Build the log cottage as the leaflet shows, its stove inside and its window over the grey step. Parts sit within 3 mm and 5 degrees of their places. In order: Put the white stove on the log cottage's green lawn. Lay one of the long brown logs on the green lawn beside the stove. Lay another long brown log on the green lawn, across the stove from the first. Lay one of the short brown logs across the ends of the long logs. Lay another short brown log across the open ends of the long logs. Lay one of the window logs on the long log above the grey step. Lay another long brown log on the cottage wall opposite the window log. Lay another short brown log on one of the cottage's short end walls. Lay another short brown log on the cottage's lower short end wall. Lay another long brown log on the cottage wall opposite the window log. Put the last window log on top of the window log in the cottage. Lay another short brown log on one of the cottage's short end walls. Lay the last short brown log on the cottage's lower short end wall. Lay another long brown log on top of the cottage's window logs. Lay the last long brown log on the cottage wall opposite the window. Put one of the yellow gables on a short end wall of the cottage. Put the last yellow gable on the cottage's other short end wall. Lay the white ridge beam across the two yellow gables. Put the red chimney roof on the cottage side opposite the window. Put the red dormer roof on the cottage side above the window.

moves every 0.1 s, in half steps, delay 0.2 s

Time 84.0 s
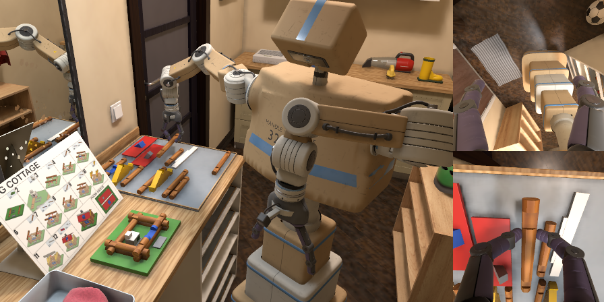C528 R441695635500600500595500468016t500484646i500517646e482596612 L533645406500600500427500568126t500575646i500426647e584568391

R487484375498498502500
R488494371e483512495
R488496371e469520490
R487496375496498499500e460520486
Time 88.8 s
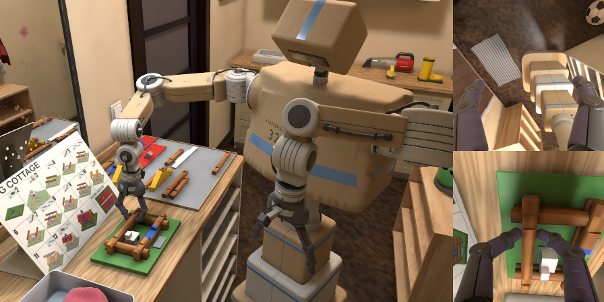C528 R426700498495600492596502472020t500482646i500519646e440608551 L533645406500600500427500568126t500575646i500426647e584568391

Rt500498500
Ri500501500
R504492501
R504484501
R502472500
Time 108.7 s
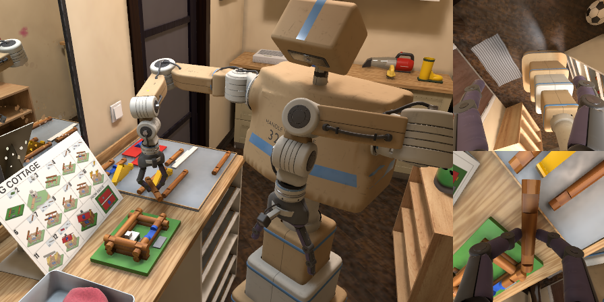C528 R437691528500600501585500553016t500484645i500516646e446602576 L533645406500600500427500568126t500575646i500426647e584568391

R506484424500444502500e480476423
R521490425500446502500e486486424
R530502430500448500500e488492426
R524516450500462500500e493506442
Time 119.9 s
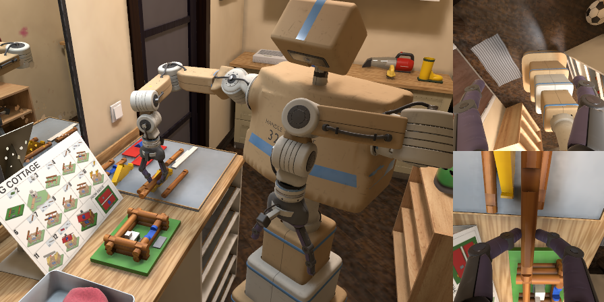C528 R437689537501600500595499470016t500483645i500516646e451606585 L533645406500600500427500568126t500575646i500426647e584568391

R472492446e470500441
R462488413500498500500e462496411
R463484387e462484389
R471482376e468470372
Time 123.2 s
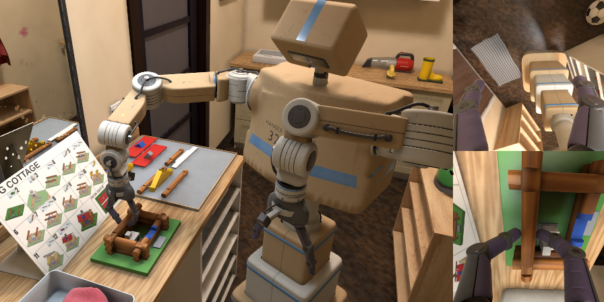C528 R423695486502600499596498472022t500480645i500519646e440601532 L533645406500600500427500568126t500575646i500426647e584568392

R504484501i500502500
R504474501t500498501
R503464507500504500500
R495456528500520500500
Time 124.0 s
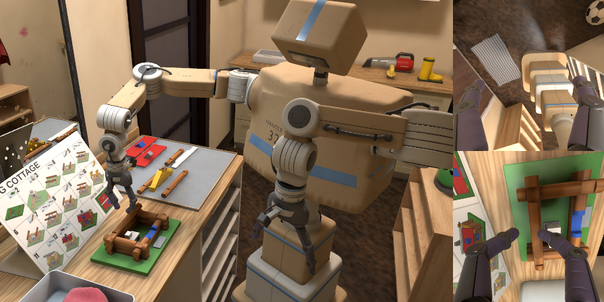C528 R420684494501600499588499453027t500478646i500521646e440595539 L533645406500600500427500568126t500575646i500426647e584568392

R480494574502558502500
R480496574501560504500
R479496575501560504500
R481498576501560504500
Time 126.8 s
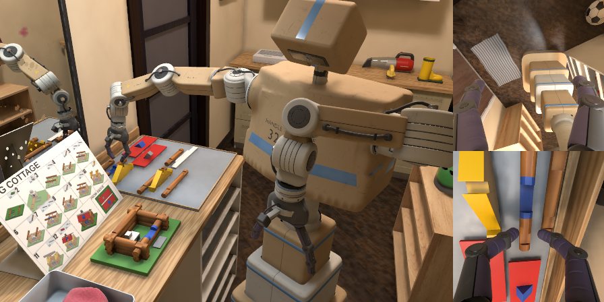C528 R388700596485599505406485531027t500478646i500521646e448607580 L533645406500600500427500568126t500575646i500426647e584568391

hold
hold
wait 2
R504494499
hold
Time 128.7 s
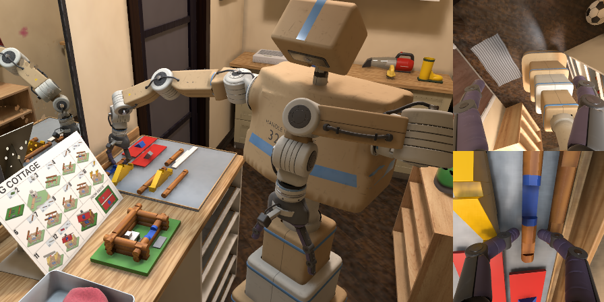C528 R388706596485599505406484531026t500479646i500521646e448611578 L533645406500600500427500568126t500575646i500426647e584568391

hold
Rt500505500i500496500
Rt500504500i500496500
Rt500502499i500496499
Rt500507497i500489496
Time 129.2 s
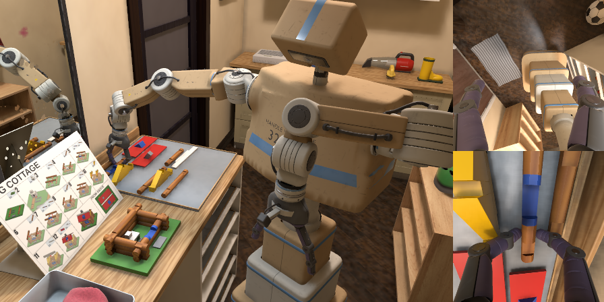C528 R388707596485599505406484531019t500482646i500518646e448611578 L533645406500600500427500568126t500575646i500426647e584568391

Rt500512495i500481492
Rt500513495i500480492
Rt500513495
Ri500481492
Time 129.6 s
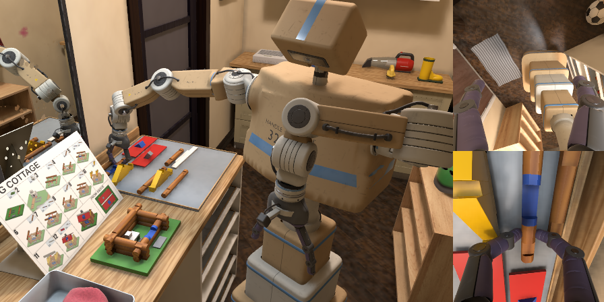C528 R388707596485599505406484531016t500484645i500516646e448611578 L533645406500600500427500568126t500575646i500426647e584568391

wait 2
R504488499
R504480499
R504466499
R504460499
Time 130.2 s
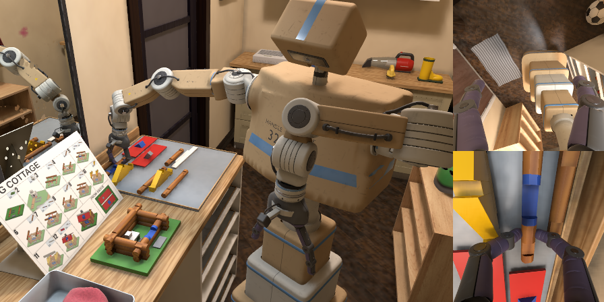C528 R388706596485599505406484531016t500484645i500516646e448611579 L533645406500600500427500568126t500575646i500426647e584568391

R504472501
hold
hold
R504496499
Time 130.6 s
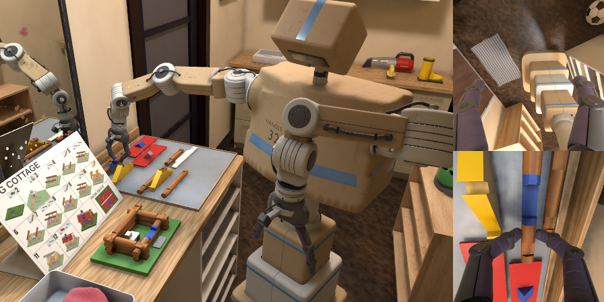C528 R388700596485599505406484531016t500484645i500516646e449607581 L533645406500600500427500568126t500575646i500426647e584568391

R504492499
R504478499
R504462499
R504438501
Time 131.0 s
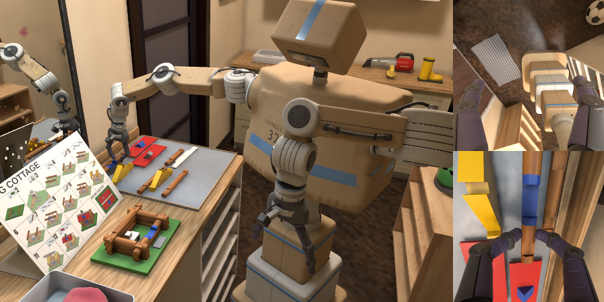C528 R388700596485599505406484531016t500484645i500516646e449607581 L533645406500600500427500568126t500575646i500426647e584568391

R504418499
R506410499
R506414499
R506430499
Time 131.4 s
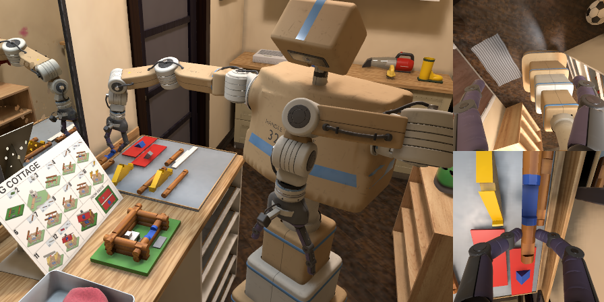C528 R388686596485599505406484531016t500484645i500516646e450602584 L533645406500600500427500568126t500575646i500426647e584568391

R505454497
R505476497
hold
hold
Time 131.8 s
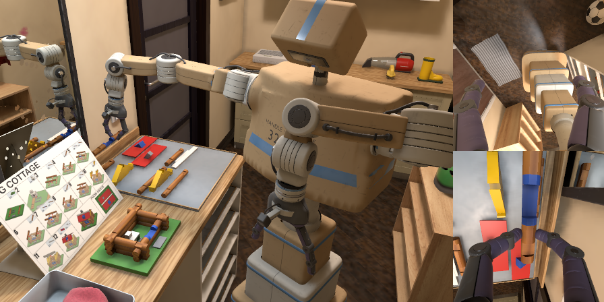C528 R388673596485599504406484531016t500484645i500516646e450598584 L533645406500600500427500568126t500575646i500426647e584568391

hold
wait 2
L504494501
Re497490495 L504488501e495490503
Re497486495 L502482500e495482503
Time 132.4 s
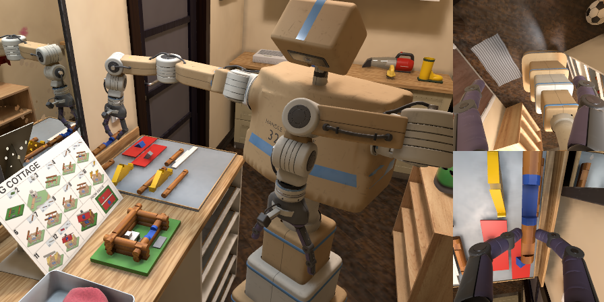C528 R388673596485599505406484531016t500484645i500516646e450598583 L533645406500600500427500568126t500575646i500426647e584568391

R504496499e497484495 L502478500e493478503
Re497484495 L504474501e495476503
Re497480495 L504468501e495472503
Re497478495 L504466499e495468503
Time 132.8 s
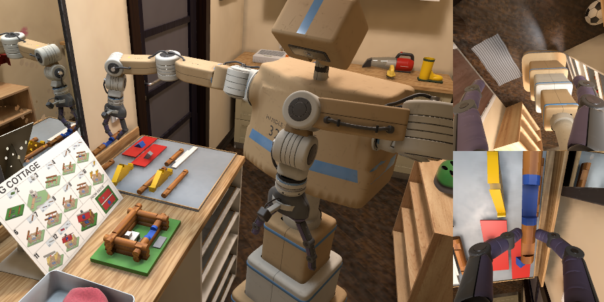C528 R388673596485599505406485531016t500484645i500516646e450595584 L533641406500600500427500568126t500575646i500426647e584565392

Re497476493 L504462499e495464503
Re495474493 L504460501e495462503
Re496474491 L504458501e495460503
Re494474489 L504456501e495458503
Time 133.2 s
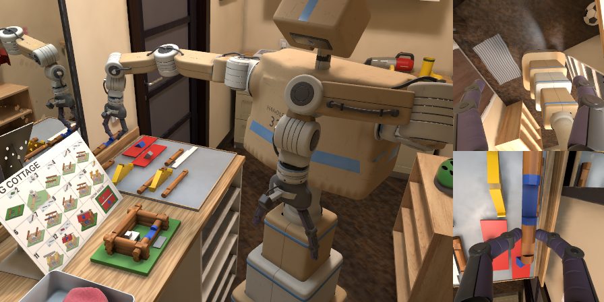C528 R388674596485599505406485531016t500484645i500516646e450590583 L533633405500600500427500568126t500575646i500426647e584557392

Re494474487 L504454501e495458503
Re494476487 L504456501e495458503
Re493478484 L504456501e495458503
Re493480484 L504456501e495458503
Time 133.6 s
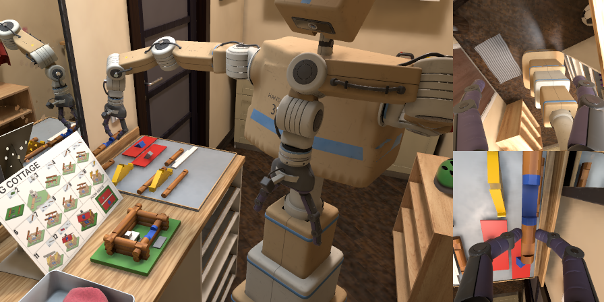C528 R388674596486599505406485531016t500484645i500516646e449584582 L533624406500600500427500568126t500575646i500426647e584548392

Re495484483 L502458500e495460503
Re495488483 L504460501e493464503
Re495492483 L504462501e495466503
Re497494483 L504468501e495470503
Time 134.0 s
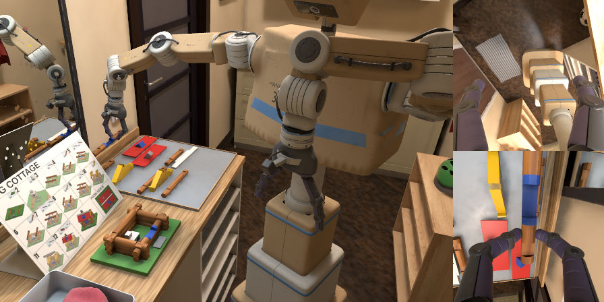C528 R388674596485599505406485531016t500484645i500516646e448580579 L533615406500600500427500568126t500575646i500426647e584539392

Re497496485 L504472501e495474503
Re499500485 L504476499e495478503
Re498502487 L504480499e495482503
L504484501e495488503
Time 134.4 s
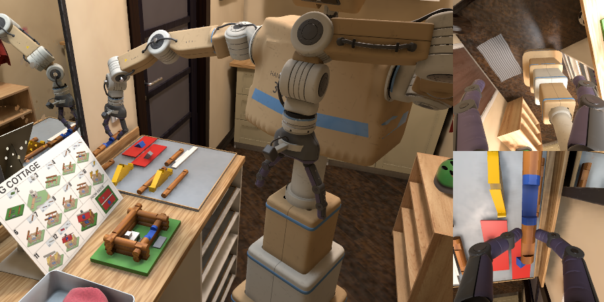C528 R388674596486599505406485531016t500484645i500516646e448577576 L533609406500600500427500568126t500575646i500426647e584532392

R504492501 L504490501e493494503
hold
R506494499
hold
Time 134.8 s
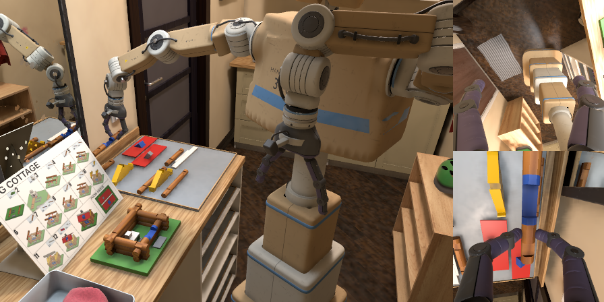C528 R388673596485599505406484531016t500484645i500516646e448577575 L533606406500600500427500568126t500575646i500426647e584529392

hold
R507482493502490500500
R511472486504478499500
R519470475507462497500
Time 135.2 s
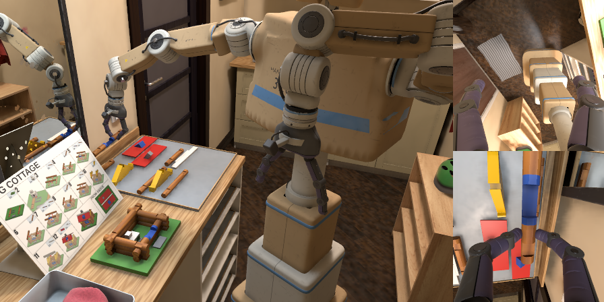C528 R388673596485599505406484530016t500484645i500516646e448577576 L533606406500600500427500568126t500575646i500426647e584529392

R525474466507448497500
R526480462507440497500
R523486464509440496500
R524488462509438496500
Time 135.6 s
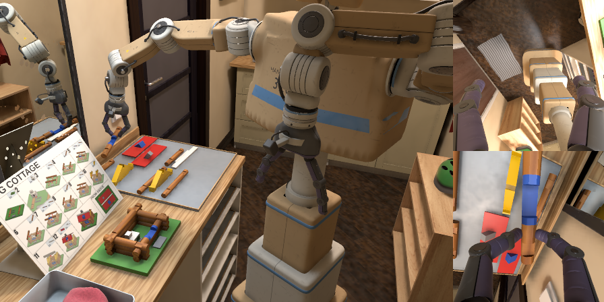C528 R392668590485599505401485498016t500484645i500516646e450569582 L533606406500600500427500568126t500575646i500426647e584529392

R524490462509440496500
R526490462509440496500
R525492464509440498500
R523494464509440498500
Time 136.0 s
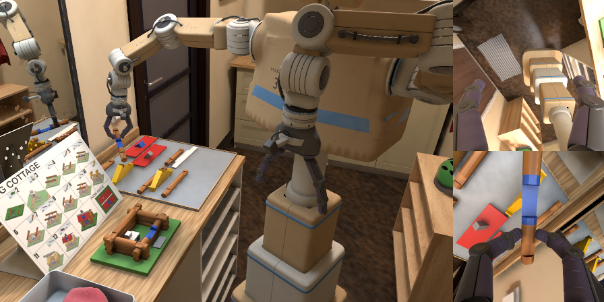C528 R396667581485599506412489453016t500484645i500516646e452566586 L533606406500600500427500568126t500575646i500426647e584529392

R526494462509438496500
R524494462509440496500
R524494462509438496500
R523494464507440495500
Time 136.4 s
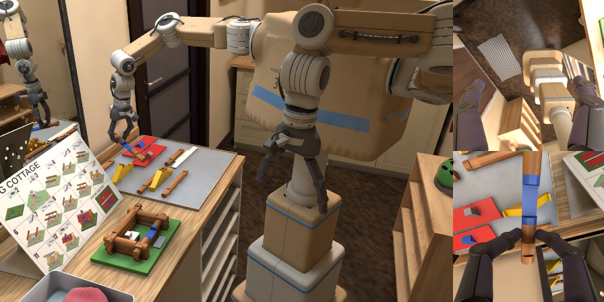C528 R401666573485599506443496418016t500484645i500516646e453565587 L533606406500600500427500568126t500575646i500426647e584529392

R523494464507440495500
R523494464509440498500
R524494462509440498500
R523494464509440496500
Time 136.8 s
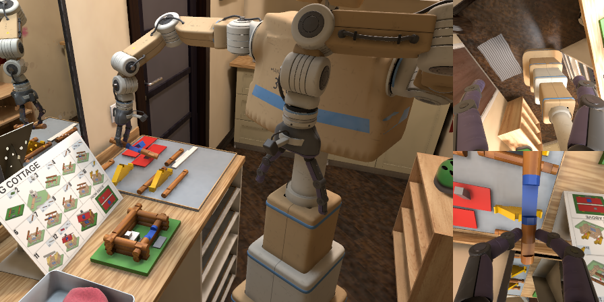C528 R405666565485599505486503401016t500484645i500516646e453565587 L533606406500600500427500568126t500575646i500426647e584529392

R523494464509440496500
R523496464509440498500e487496483
R524496462509438498500e485494481
R524494462509440496500
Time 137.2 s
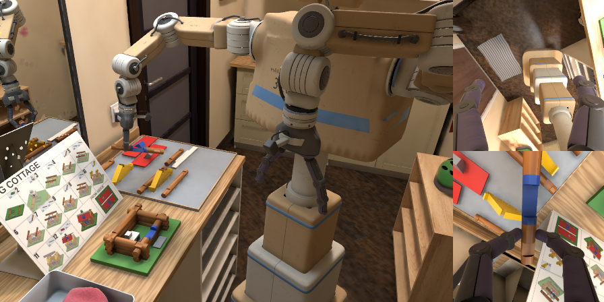C528 R410665557485599505531510405016t500484645i500516646e452565586 L533606405500600500427500568126t500575646i500426647e584529392

R523494464509440496500
R524494462509438498500
R523494464509438498500
R523494464509440496500
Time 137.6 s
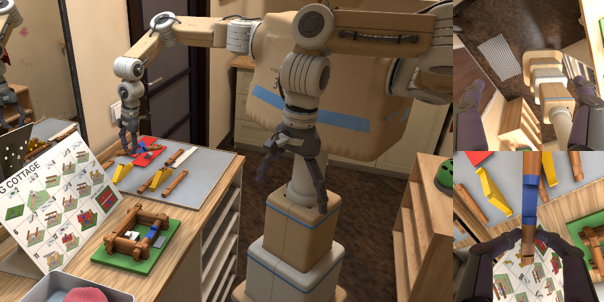C528 R414665549485599505571514431016t500484645i500516646e449564582 L533606405500600500427500568126t500575646i500426647e584529392

R523494466509446496500
R516496479504464499500
R507496493
hold
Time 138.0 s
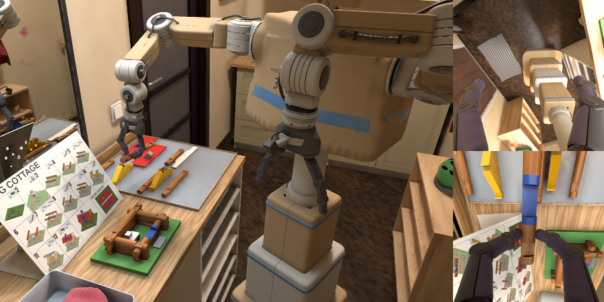C528 R418664541486599505593515467016t500484645i500516646e447564578 L533606405500600500427500568126t500575646i500426647e584529392

hold
hold
R502496500502500500500
R508496491504486499500
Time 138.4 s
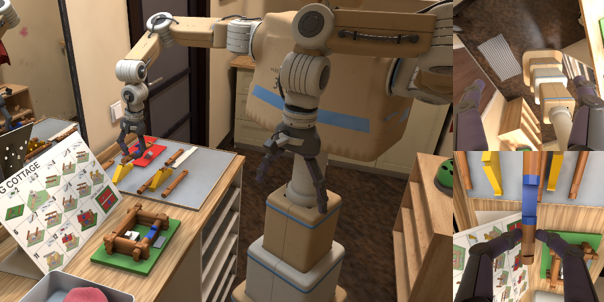C528 R418665541485599505594515469016t500484645i500516646e447564578 L533606406500600500427500568126t500575646i500426647e584529392

R516498479507462497500
R522498468509444498500
R523496464509438498500
R524494462509438498500
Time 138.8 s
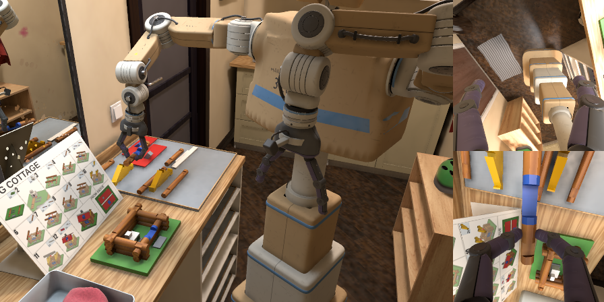C528 R420665538486599506598515487016t500484645i500516646e446564576 L533606406500600500427500568126t500575646i500426647e584529392

R523494464509438498500
R523494464509440496500
R523496464509440496500
R524496462509440498500
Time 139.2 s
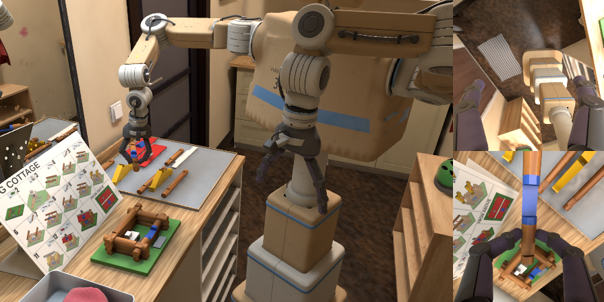C528 R425664530485599505593512535016t500484645i500516646e444564570 L533606405500600500427500568126t500575646i500426647e584529392

R525494464509440498500e488490457
R525494464509440496500e490490455
R523494464509440496500
R524494462509438498500
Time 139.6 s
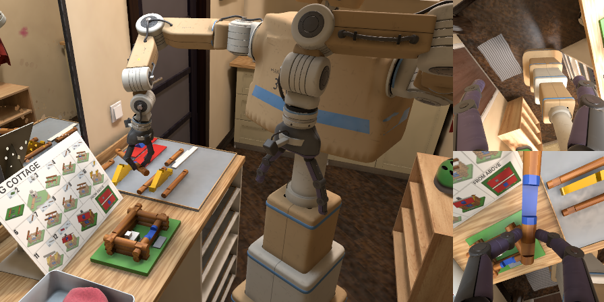C528 R429664522485599505568506573016t500484645i500516646e442563562 L533606405500600500427500568126t500575646i500426647e584529392

R524494462509438498500
R523496464509440498500
R523496464509440498500
R523494464509440496500e498506457 Le496502499
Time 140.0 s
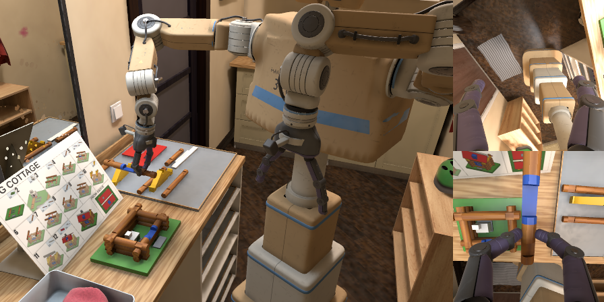C528 R434664514485599505528499596016t500484645i500516646e440562553 L533606405500600500427500568126t500575646i500426647e584529392

R523494464509438496500e500504459
R523496464509440498500e502500456
R523496464509440498500
R524494462509440498500
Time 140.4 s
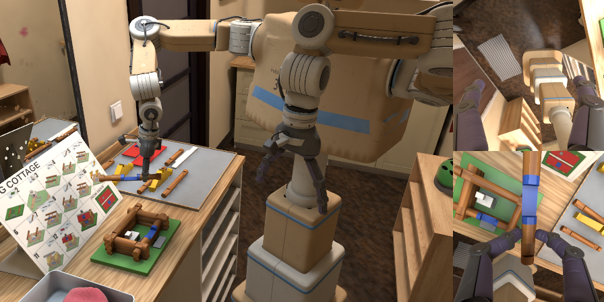C528 R438664506485599505482492598016t500484645i500516646e440562545 L533606405500600500427500568126t500575646i500426647e584530392

R523494464509440498500
R523494464509438496500
R523496464509438496500
R526496460509438498500
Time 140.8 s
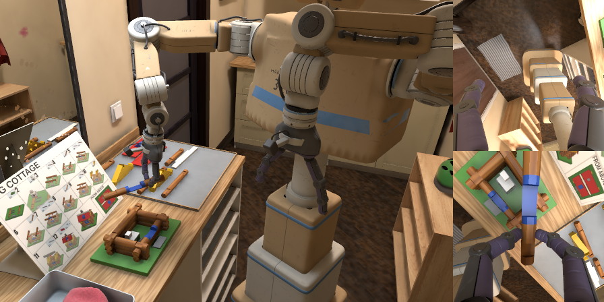C528 R443663497485599505440487579016t500484645i500516646e441561535 L533606405500600500427500568126t500575646i500426647e584530392

R527494456509442498500
R527494456507452497500
R523494464504464499500
R517496477502480498500
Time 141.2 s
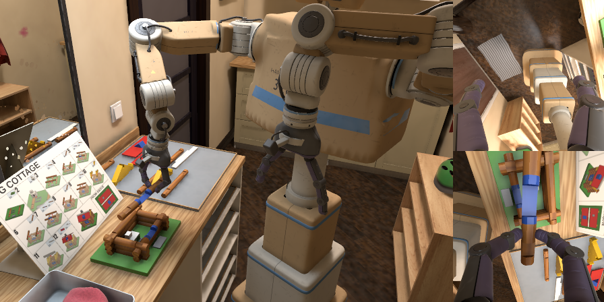C528 R448663488485599506411484544016t500484645i500516646e443561525 L533606405500600500427500568126t500575646i500426647e584530392

hold
R504496499500498500500
R502496502
hold
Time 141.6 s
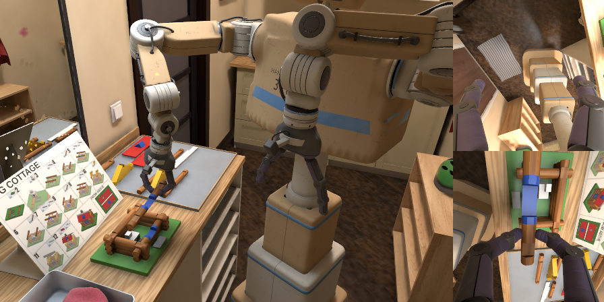C528 R451662484485599506406484532016t500484645i500516646e445560519 L533606405500600500427500568126t500575646i500426647e584530392

hold
L504502503
Re501500496 L504508503e496508501
Re500502498 L504514501e498514502
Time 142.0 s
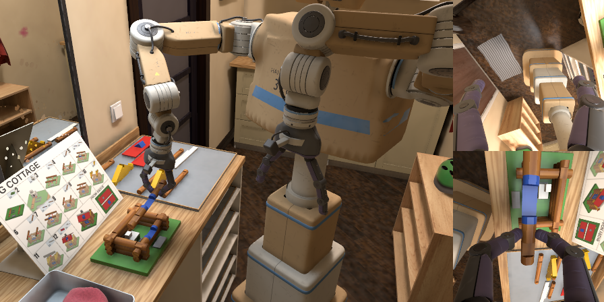C528 R450662484485599506406484531016t500484645i500516646e445560519 L533606405500600500427500568126t500575646i500426647e584530392

Re500506502 L504520501e498522502
R502494500e499510504 L504524501e496528501
R502494500e499510504 L504526503e496532501
Re502512502 L502530502e496534501
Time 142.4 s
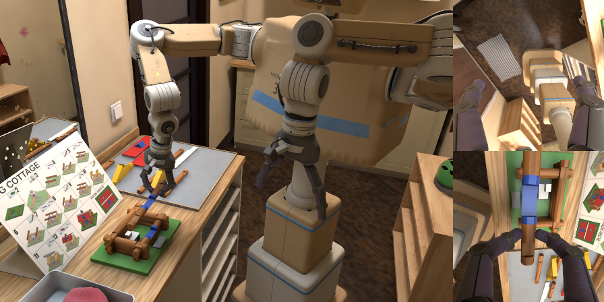C528 R450662484485599506406484531016t500484645i500516646e445561519 L533610405500600500427500568126t500575646i500426647e584532392

Re501514504 L502534500e496538501
Re501514504 L504538501e498542502
Re501514504 L504538501e498542500
Re501516504 L504540501e496542499
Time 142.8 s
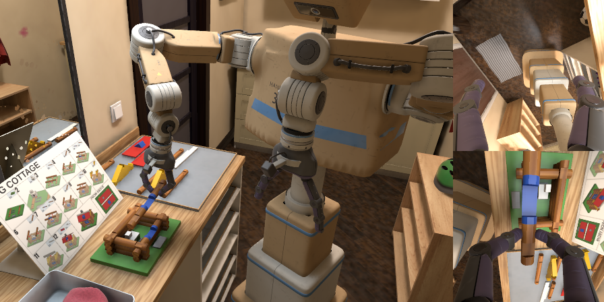C528 R450662484485599505406484531016t500484645i500516646e445563521 L533618405500600500427500568126t500575646i500426647e584540392

Re503516505 L504540503e496542499
Re503516505 L504540503e496544499
Re503516505 L502542500e496544499
Re504516503 L502538500e496542499
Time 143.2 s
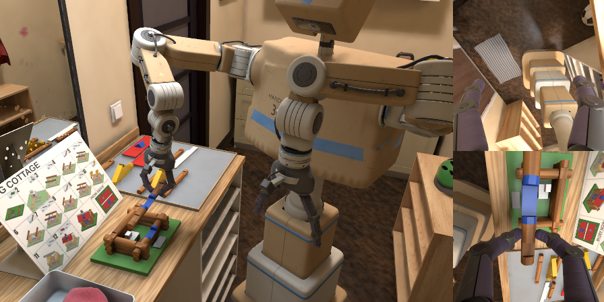C528 R450662484485599505406484531016t500484645i500516646e445566523 L533627406500600500427500568126t500575646i500426647e584549392

Re504516503 L504536503e496540499
Re504516503 L504534503e498538500
Re506516503 L504532501e498536502
Re506518503 L502526500e498534502
